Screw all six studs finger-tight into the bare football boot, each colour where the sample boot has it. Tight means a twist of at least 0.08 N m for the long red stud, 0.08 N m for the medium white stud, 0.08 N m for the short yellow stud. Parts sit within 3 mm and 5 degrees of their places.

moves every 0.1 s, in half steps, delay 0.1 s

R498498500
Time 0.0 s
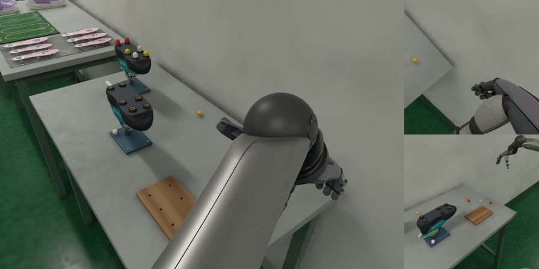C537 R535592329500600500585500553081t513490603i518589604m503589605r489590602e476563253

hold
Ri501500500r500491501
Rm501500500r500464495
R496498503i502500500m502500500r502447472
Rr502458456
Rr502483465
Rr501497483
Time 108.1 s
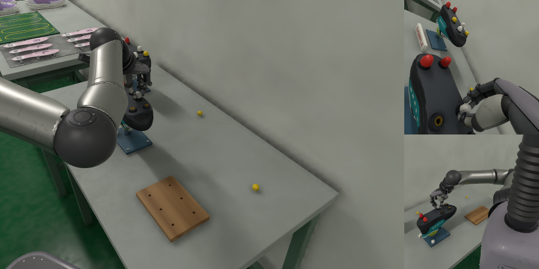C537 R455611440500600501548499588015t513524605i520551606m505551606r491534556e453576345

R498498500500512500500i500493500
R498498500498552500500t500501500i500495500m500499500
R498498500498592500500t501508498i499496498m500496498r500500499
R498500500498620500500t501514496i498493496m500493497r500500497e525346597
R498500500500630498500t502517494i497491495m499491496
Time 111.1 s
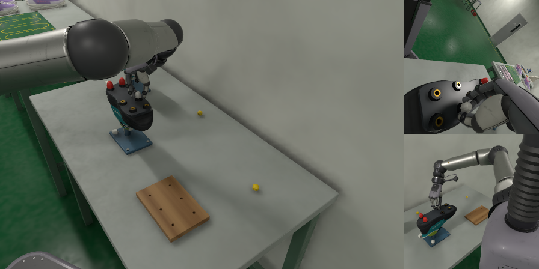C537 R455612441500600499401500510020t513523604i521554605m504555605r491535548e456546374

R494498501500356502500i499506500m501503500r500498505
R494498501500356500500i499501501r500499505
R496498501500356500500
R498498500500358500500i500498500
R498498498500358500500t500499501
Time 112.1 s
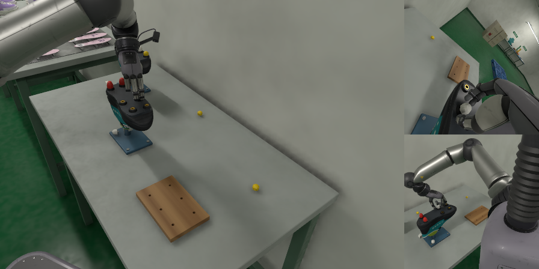C537 R454612440500600499553499415026t512520605i520558605m505558605r491533555e450537393

R496498501500358500500
R496498501500358500500
R496498499500358500500e528532381
R498498498500358500500
R498498498500362500500
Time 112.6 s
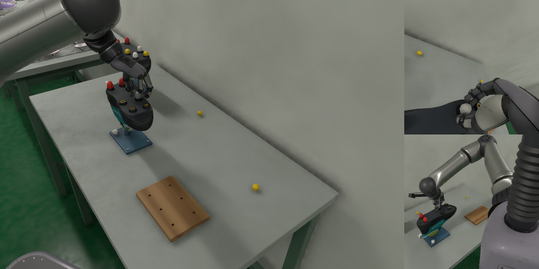C537 R454612439500600500600500509026t512520605i520558605m505558605r491533555e454541371

R498500500502372498500
R495500505502382498500e498688379
R493500505502394498500t500505500i500497500m500497500e480676414
R498500502500422498500t500506500i500495500m500495500e477618449
R502500498500450498500t500506500i500495500m500495500
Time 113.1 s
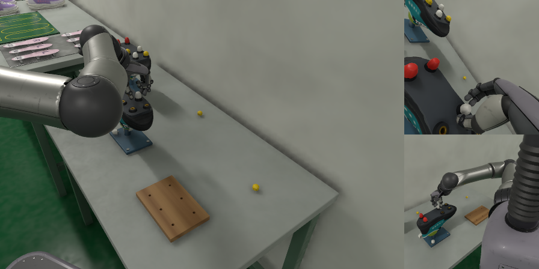C537 R454611440500600501561499579022t513522605i520556605m505557605r491533555e454573346

Rt500506500i500495500m500495500
R500500500500490500500t500502500i500495500m500495500
Rt500500499i500495500m500499500
Ri500494500
Rt500509498i499498499m500497499
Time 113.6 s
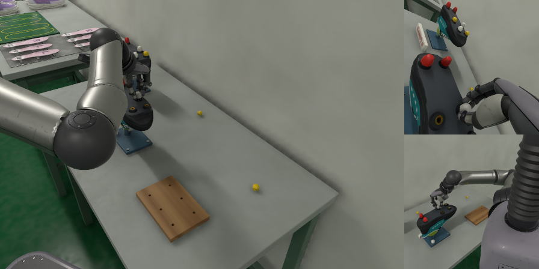C537 R455611440500600501548499588013t513525605i520549606m505552606r491533555e452577345

R498500500500506500500t501515496i499497498m500494498r500500498
R498500500500540500500t500513497m500495498
R498500500498580500500t500513496i499495498r500500497
R498498502498612500500t501513496i499494498m499494497e528346589
R500498502500628498500t502514496i499493498m499493497r500500498
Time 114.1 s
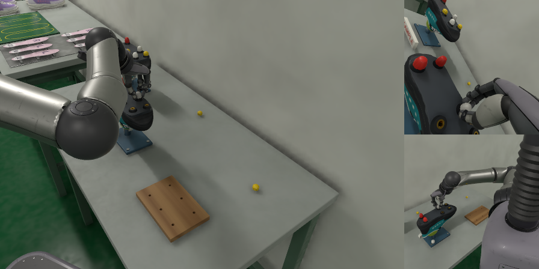C537 R455612439500600500572500570010t512528605i520550605m506552605r491533552e456561352

R500498502502636498500t501516495i498492497m499492497r500500498
R500498502502642498500t502518494i498491497m500492497r500500498
R500498502500644498500m500493497r500501498
R498498500500644500500i498492497r500501498
R498498500500644500500t502519493i498493497
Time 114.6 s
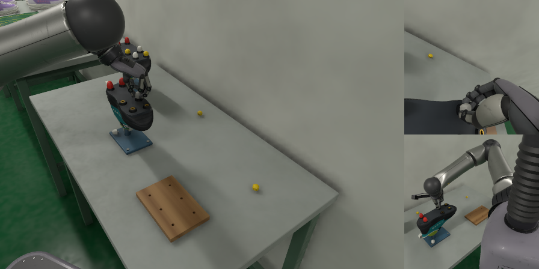C537 R454612439501600500596499471009t513528605i520549605m505550605r491534549e453539383

R498498498500644500500e475490582
R498498498500644500500r500501499
R498498498500644500500e486506546
R498498498500644500500
R498498498500644500500
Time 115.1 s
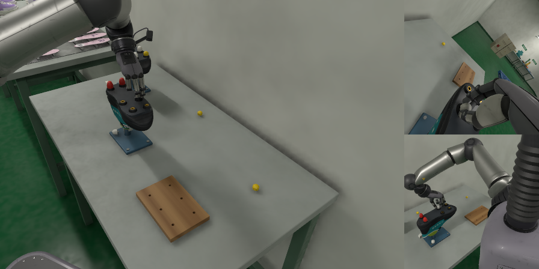C537 R453612440500600499517499401009t513529605i520550605m505550605r491535548e449540396

R498498498500644500500
R496498499500642500500
R496498499500642500500e528526442
R496498499500642500500
R496498499500644500500
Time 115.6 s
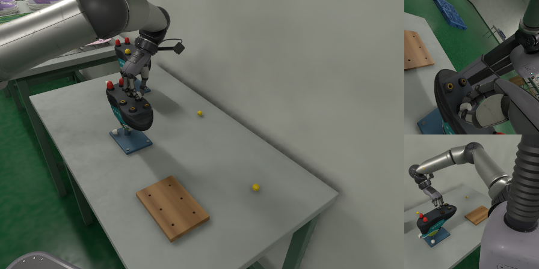C537 R454612441500600500413499451009t513529605i520550605m505550605r491535548e454545388

R496498501500644500500t501515495m500494498r500501499
R496498501500644500500t501516494m500494497
R498498498500642500500t501518493i498491497m500493497
R496498501500620502500t501509497i499495498m500496498
R494498503502580502500t501500500i500499500m500499500r500499501
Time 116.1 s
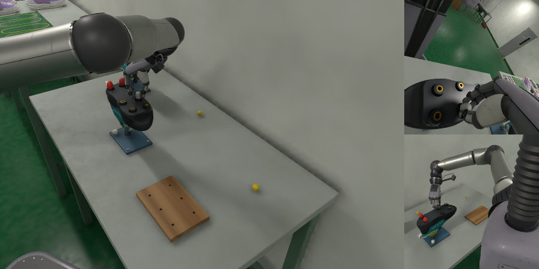C537 R455612440500600500416500554009t512529605i520550605m505551605r491536547e457552361

R496500503502514502500t501498500i500502500m500501500
R498500502500442500500t501498500i500503500m500503500
R498500502498390500500t501497500i500504500m500504500
R497500505498364500500t500494500i500507500m500507500r500500502
R494498503500356502500i500505500m500507500r500499504
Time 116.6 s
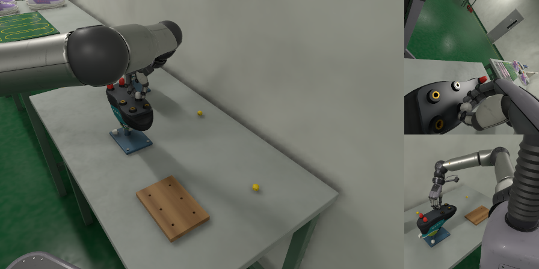C537 R455612441500600499401500517019t513524605i520555605m505556605r491535548e457547372

R494498501500356502500m500503500r500498505
R496498501500356502500r500499505
R496498501500358500500
R498498500500358500500r500500502
R498498500500356500500
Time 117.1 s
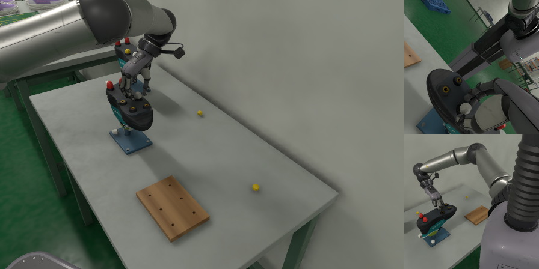C537 R453612441499600499441499419026t513520605i520558605m505559605r491534554e452544394

R498498500500356500500r500500501
R498498500500356500500
R498498500500358498500
R498498500500358498500
R498496498500358500500
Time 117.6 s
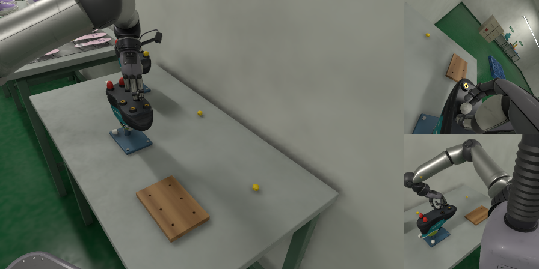C537 R454612440500600499537499407026t513520605i520558605m505559605r491534555e450538394

R498496498500358500500
R498498498500358500500e524506406
R496498499500358500500
R496498501500358500500
R496498501500360500500
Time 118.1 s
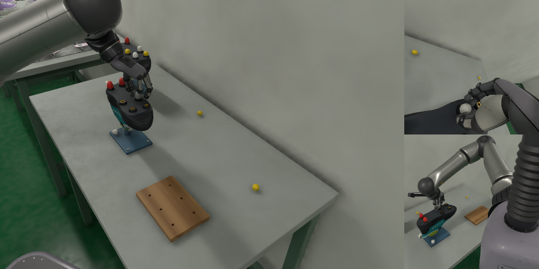C537 R454612439500600500600500503026t513520605i520558605m505559605r491534555e454540373

R496498501500366500500
R494500503502376498500
R494500503502386498500t500504500i500498500m500498500e482688399
R496502503502412498500t500506500i500495500m500495500e477630435
R502500498500444498500t500506500
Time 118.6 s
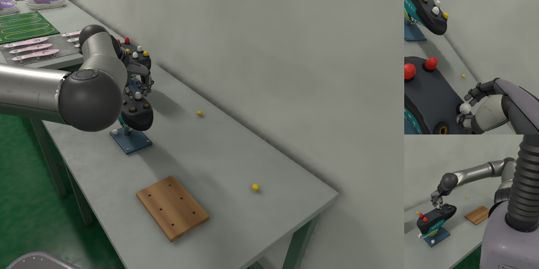C537 R454612440500600501563499578023t513522605i520557605m505558605r491534555e454572347

R502498500500474498500t500505500i500495500m500495500
Rt500505500i500495500m500495500
R500498502500498500500t500501500i500495500m500495500
Rt500500499i499495500m501500500
R498500500t500503499i499497500m500499499
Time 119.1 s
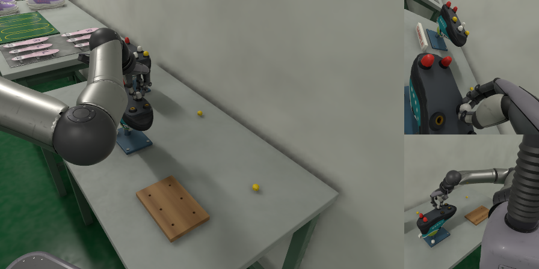C537 R455611440500600501548499588012t513526605i521550606m505551606r491534555e453574345

Rt500511497i499498499m500496498
R498500500500502500500t501516496i499496498m500493498r500500497
R498500500500536500500i499495497m500493497
R498500500498580500500i499494498
R498500500498616500500m499493497r500500498
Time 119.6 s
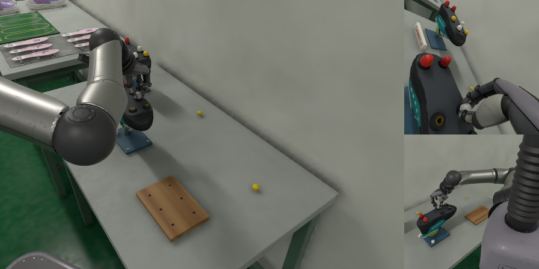C537 R455612440500600501558499581010t513528605i520549605m506551606r491534553e454569348

R500500502500630498500t501514495i498493498m499492497r500500498
R500500502502636498500t501517494i498491497m499491496r500500498
R500500500502640498500t502518493m500491496r500500498
R500500500500644498500r500501498
R498500500500644500500r500501498e478472620
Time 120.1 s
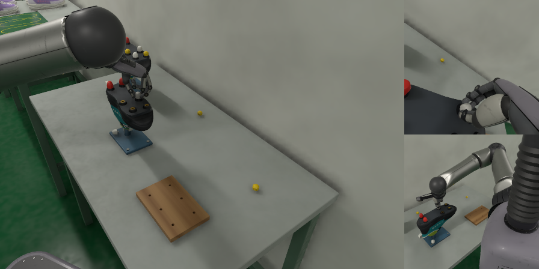C537 R454612439501600500598499482009t513528605i520549605m505550605r491534549e454541377

R498500500500644500500r500501498
R498500498500644500500e473486582
R498498498500644500500
R498498498500644500500r500501499
R498498498500644500500
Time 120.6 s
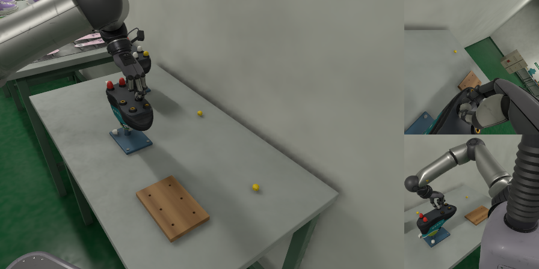C537 R453612440500600499538499407009t513529605i521549605m505550605r491535547e450540395

R498498498500642500500
R496498499500642500500
R496498499500642500500
R496498499500644500500
R496498499500644500500
